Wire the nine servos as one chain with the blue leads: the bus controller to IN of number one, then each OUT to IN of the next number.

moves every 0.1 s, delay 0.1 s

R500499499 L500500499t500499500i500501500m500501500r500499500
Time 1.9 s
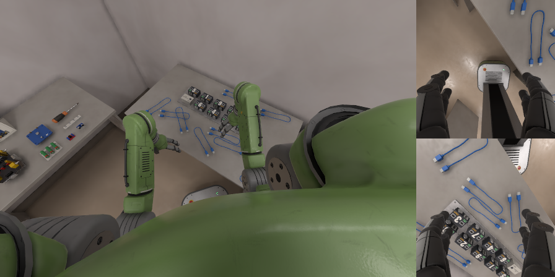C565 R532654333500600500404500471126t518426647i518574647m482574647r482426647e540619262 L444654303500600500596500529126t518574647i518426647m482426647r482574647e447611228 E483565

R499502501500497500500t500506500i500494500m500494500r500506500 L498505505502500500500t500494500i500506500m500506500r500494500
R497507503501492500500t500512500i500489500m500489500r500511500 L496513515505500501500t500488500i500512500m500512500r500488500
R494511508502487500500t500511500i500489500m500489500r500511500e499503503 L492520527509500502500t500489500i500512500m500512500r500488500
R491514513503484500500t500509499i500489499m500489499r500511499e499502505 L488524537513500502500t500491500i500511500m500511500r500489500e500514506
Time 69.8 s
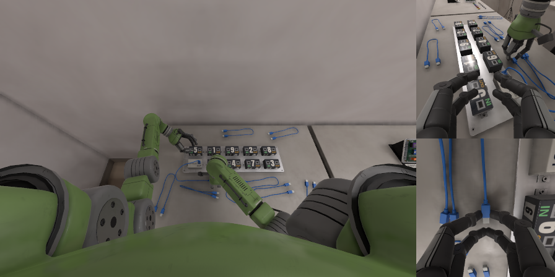C561 R509699292501600498503502600008t518489646i518513646m482505645r482496645e553618233 L476679335576558471465499406027t518522647i518479647m482479647r482521647e441617281 E500560

R500490502480492508500 L506496484500509516500
R500490501478491512500 L509495477500513522500
R500490499478490516500 L510494472502514525500
R500491497480490519500 L511494470505514526500
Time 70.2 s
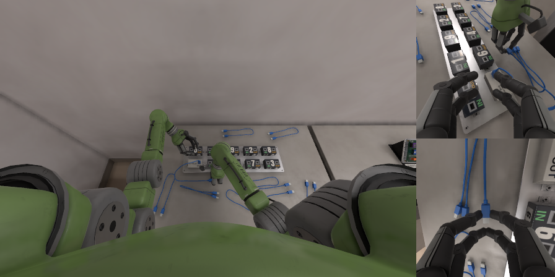C561 R508694291492595471490528595008t518489646i518513646m482505645r482496645e546616242 L477678328557573462454489412027t518522647i518479647m482479647r482521647e446615277 E500560

R499493494483490521500 L512494469508513525500
R498496492486491523500 L512494468512512524500
R497497491489493526500 L512495466516511522500
R496498490491494527500 L513495465519510519500
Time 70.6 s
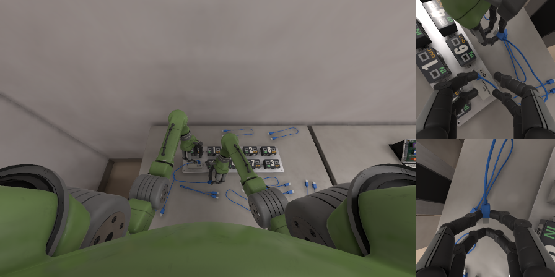C561 R507691289470578445464544582008t519489646i518513646m482505645r482496645e544615253 L481676315518592466444481419027t518522647i518479647m482479647r482521647e452614261 E500560

R496498489494495528500 L512495464521510515500
R495498489497497528500 L512496463524509512500
R495499489500499528500 L511497462526508507500
R494499490503500528500 L510498462527508503500
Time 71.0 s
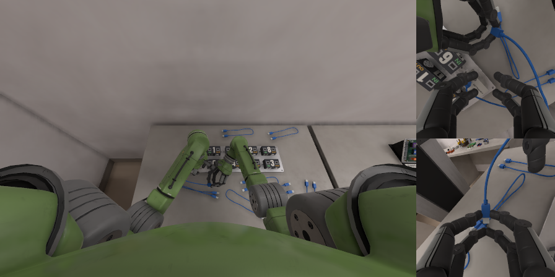C561 R504690284446555436442531575008t519489646i518513646m482505645r482496645e545618258 L485674301492600498436493423027t518522647i518479647m482479647r482521647e446618240 E500560

R495498491504500525500 L508499462527508499500
R496498492504501520500 L507499464526508495500
R497499496503501511500 L505499474519507494500
R499500498 L504500485511504495500
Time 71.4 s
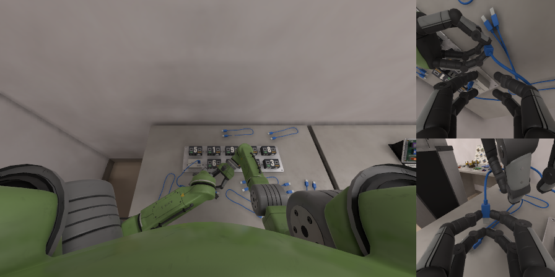C561 R502688281430535438435504576008t518489646i518513646m482505645r482496645e547621258 L489673287494592539428523434027t518522647i518479647m482479647r482521647e423618231 E500560

L502502493
Re500504499 L502501496501500499500e498527503
hold
R500499500500500501500
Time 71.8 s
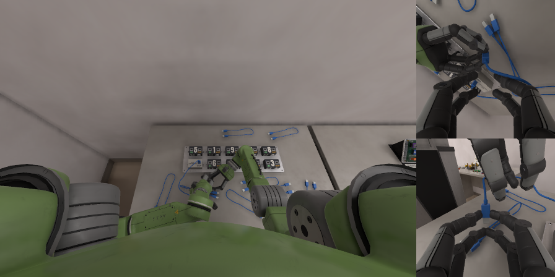C561 R502688281428533439435501576008t518489646i518513646m482505645r482496645e547621257 L490673282500588548427533440027t518522647i518479647m482479647r482521647e416621234 E500560

hold
R500500499
hold
hold
L500500500
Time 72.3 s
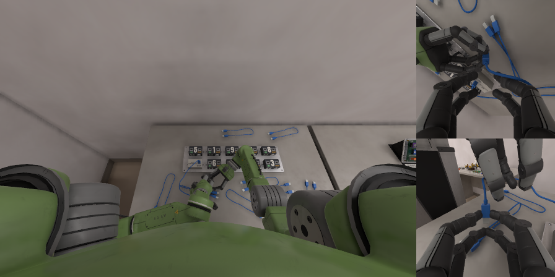C561 R502688281428533439435500576008t518489646i518513646m482505645r482496645e547622257 L490673282500588548427533440027t518522647i518479647m482479647r482521647e416623234 E500560

L499501500
hold
hold
hold
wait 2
